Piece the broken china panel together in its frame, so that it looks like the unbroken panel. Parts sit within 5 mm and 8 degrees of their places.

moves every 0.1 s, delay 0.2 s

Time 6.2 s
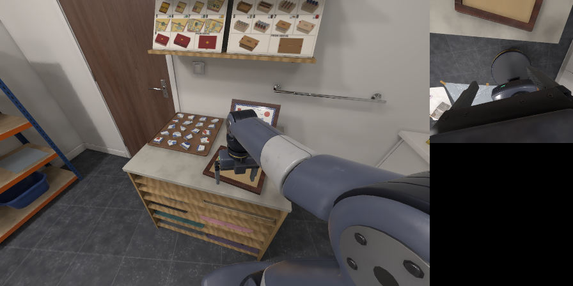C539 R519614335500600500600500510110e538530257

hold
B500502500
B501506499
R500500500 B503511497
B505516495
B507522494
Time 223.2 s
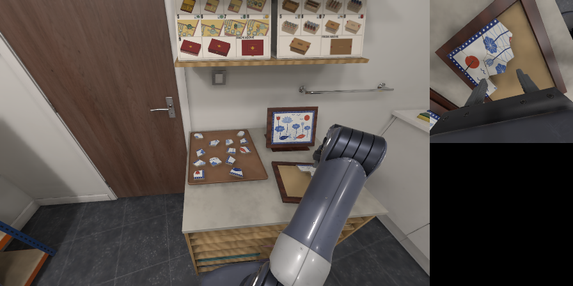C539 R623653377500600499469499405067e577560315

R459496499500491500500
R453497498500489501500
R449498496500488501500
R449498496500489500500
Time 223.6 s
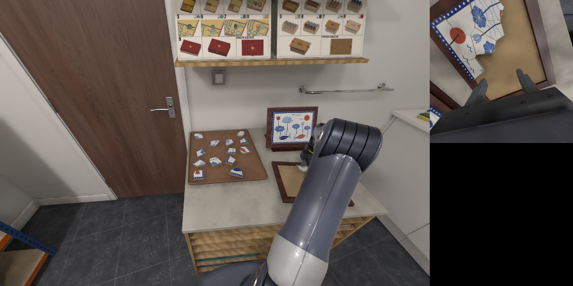C539 R606651377500600500482500402067e567553312

R450498497500489500500
R449499497500488500500
R449500497500488501500
R447500498500488501500
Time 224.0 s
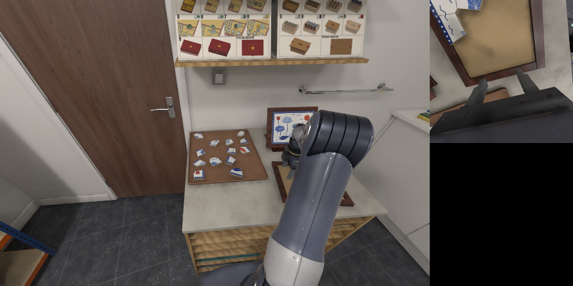C539 R583651375501600500500500400067e556547309

R447500499500488500500
R447500500500489500500
R448499501500489501500
R449498500500488501500
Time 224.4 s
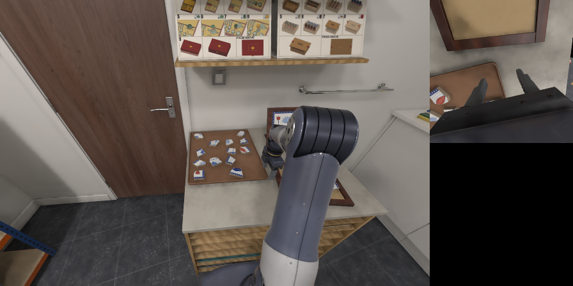C539 R560651375501600500518500402067e546544307

R449498499500488501500
R451499498500489501500
R454499498500490500500
R459499499500491500500
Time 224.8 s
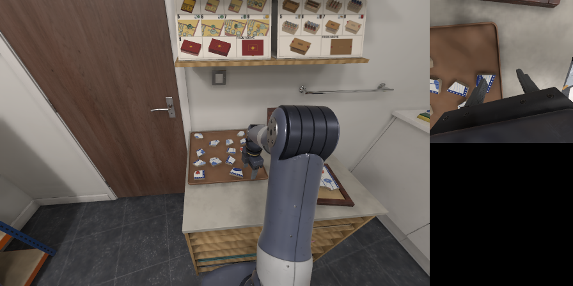C539 R538651375500600500535500406067e537542306

R464499499500492501500
R471499499500493501500
R477499499500494501500
R482500499500496501500
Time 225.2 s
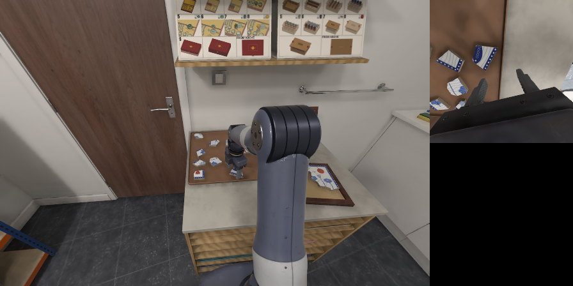C539 R522650375501600500547499412067e531543306

R485500498500497500500
R489500499500497500500
R492500500
R496500500
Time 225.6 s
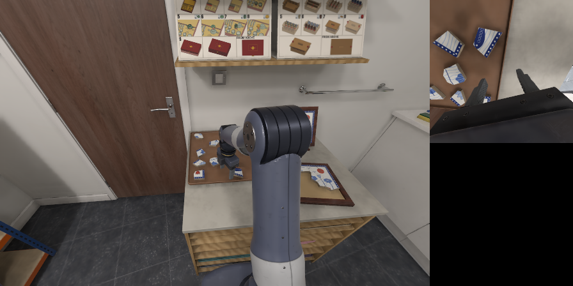C539 R515651374501600500552499414067e528543307

R498500500
hold
R500499499
hold
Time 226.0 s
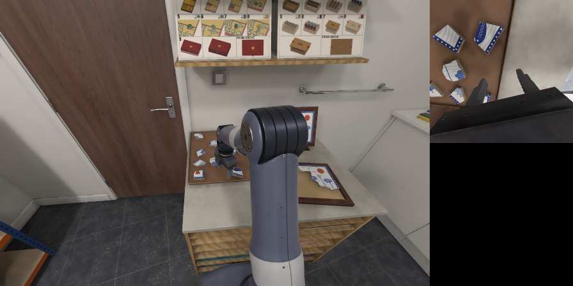C539 R513651375500600500552499415067e527543307

hold
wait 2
R502499500
hold
hold
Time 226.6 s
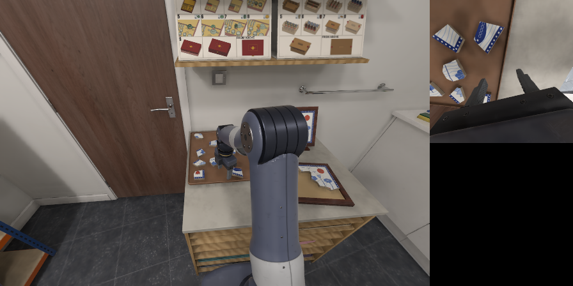C539 R513651375500600500552500415067e527543307

R501500499
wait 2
B499503500
B497512500
B495524500
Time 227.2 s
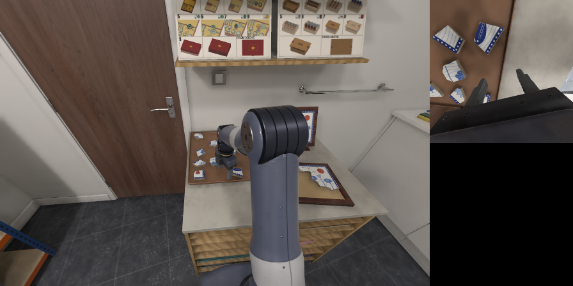C539 R513651374500600500552500415067e527543307

B492536500
B490546500
B488554499
B487558499
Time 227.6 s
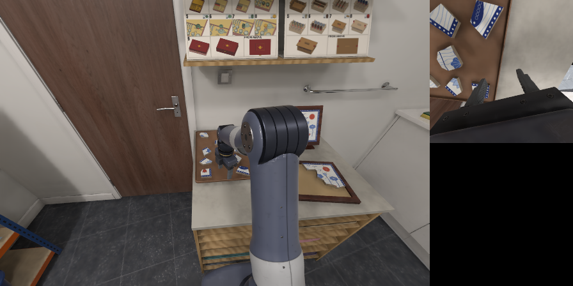C539 R513651374500600500552500415067e527543307

B486561500
B487559500
B487557500
B489549500
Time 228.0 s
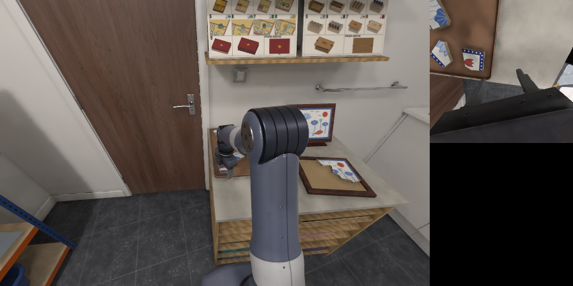C539 R513651375500600500552500415067e527543307

B491540500
B493531500
B496519500
B498507499
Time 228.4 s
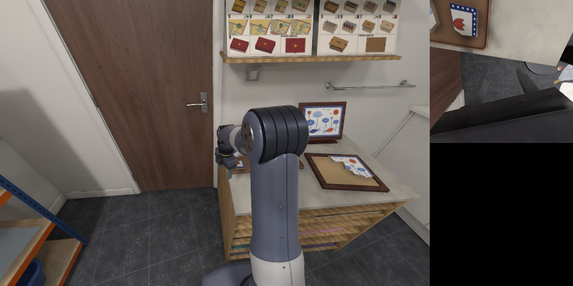C539 R514651375501600500552499415067e528543307

B500503495
B500506489
B500511483
B500516476
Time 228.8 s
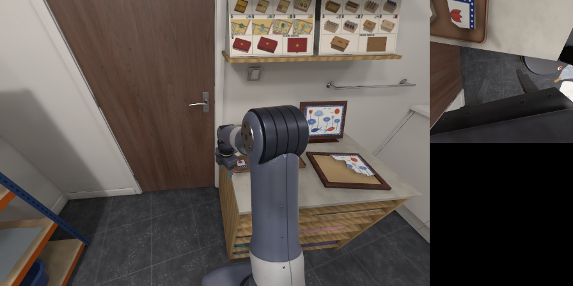C539 R513651374500600500552500415067e527543307

B501520469
B501524463
B501527457
B501531452
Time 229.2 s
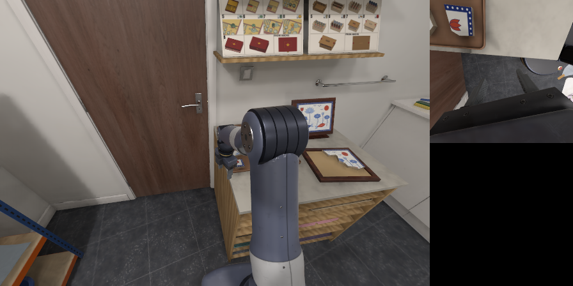C539 R513651374500600500552500415067e527543307

B502535446
B502538440
B503541436
B503543433
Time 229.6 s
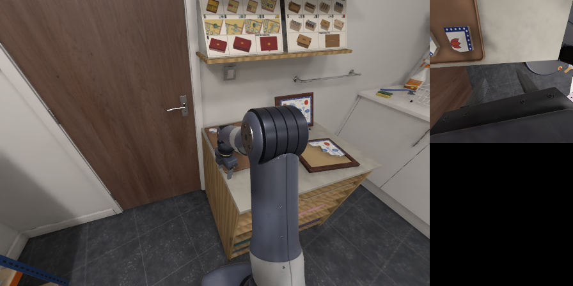C539 R513651375500600500552500415067e527543307

B503545429
B503547426
B503549423
B504551420
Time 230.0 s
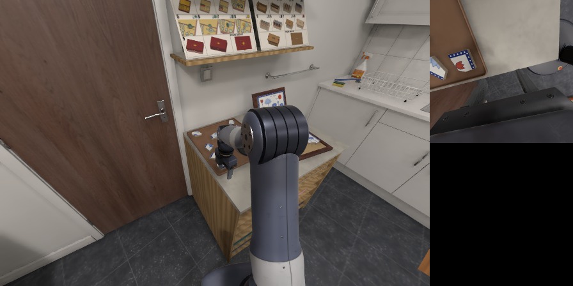C539 R513651375500600500552500415067e527543307

B504552419
B504553418
B504553417
B504553417
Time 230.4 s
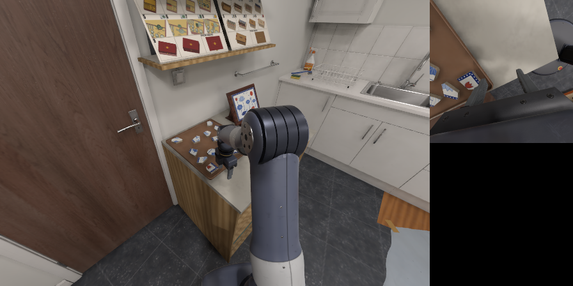C539 R513651375500600500552500415067e527543307

B504553417
B504553418
B504551421
B503549422
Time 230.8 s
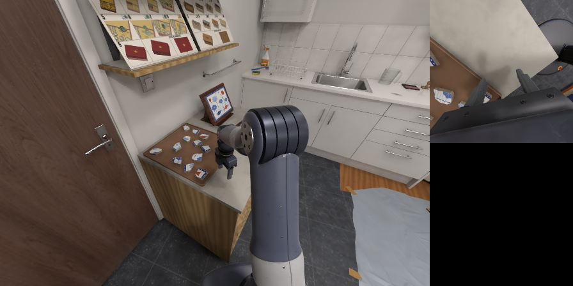C539 R513651375500600500552500415067e527543307

B503547426
B503547427
B503543433
B503541436
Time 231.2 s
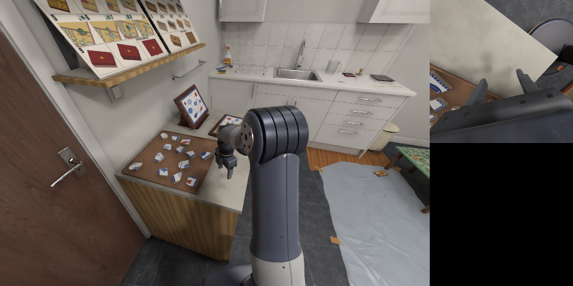C539 R513651375500600500552500415067e528543307

B502539439
B501534446
B501531452
B501528456
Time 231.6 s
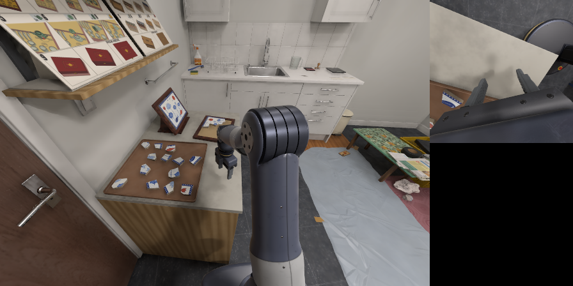C539 R514651375500600500552499415067e528543307

B501523463
B501520468
B501516476
B500512482
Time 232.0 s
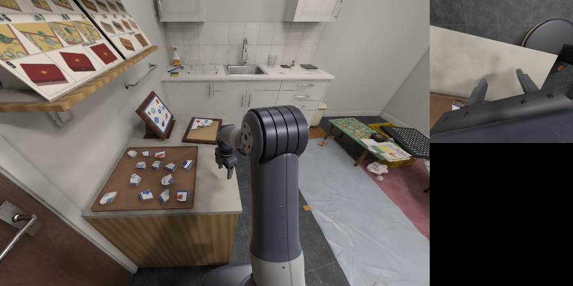C539 R513651374500600500552499415067e527543307

B500508488
hold
B501509499
B502523500
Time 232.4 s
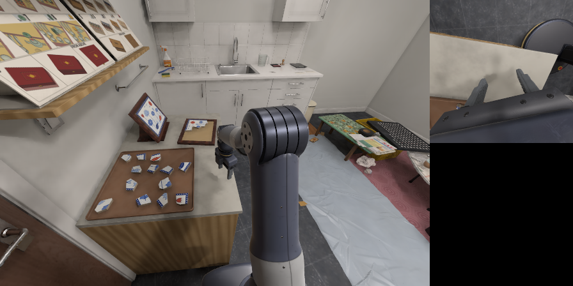C539 R514651374500600500552499415067e528543307

B502537500
B503542500
B503538499
B502528499
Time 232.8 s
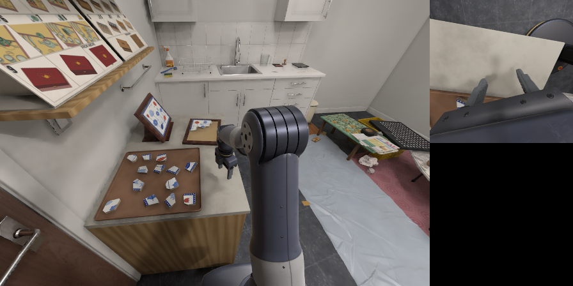C539 R513651375500600500552500415067e528543307

hold
hold
hold
hold
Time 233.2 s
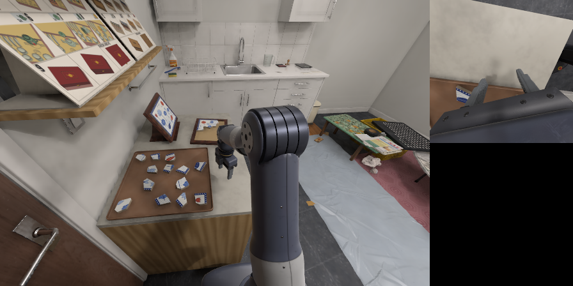C539 R514651375500600500552499414067e528543307

hold
hold
hold
R497500498500499500500
R492500497500498500500
